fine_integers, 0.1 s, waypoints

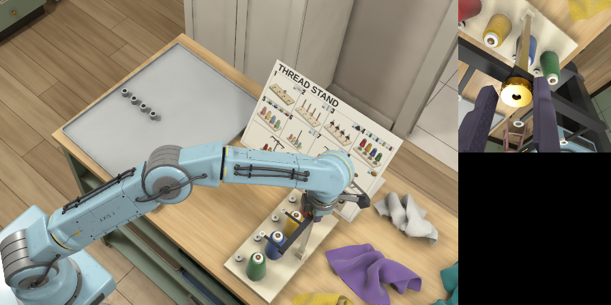R 562 -434 296, 1 -1 -100, -64 -77 1, 35. Base. Camera -21 -639 1464, 42 34 -84, 66 -75 2
56174,-43418,29615,29473,-10605,170,3532,0,0,0

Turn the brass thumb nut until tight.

57088,-43810,29526,31333,-959,219,3532,-1,-41,-1
